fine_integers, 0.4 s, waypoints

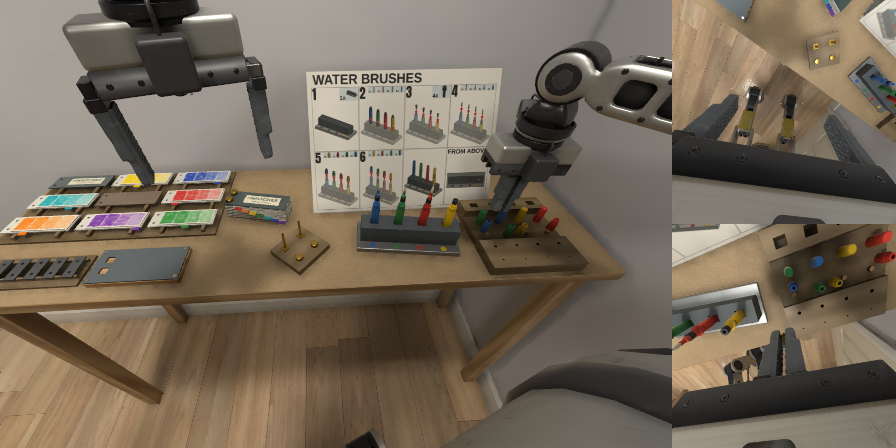R 334 -451 130, 0 -1 -100, -43 -90 1, 6. L 403 -15 292, 0 0 -100, 0 -100 0, 110. Camera 114 -33 448, 65 -29 -71, -41 -91 0
33373,-45060,13013,30594,-6886,-15,567,40295,-1541,29225,-31412,-15,-6,11000

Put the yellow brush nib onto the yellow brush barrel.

37998,-40127,15566,30540,-7496,-17,0,40300,-1560,29222,-31418,-29,1,11000
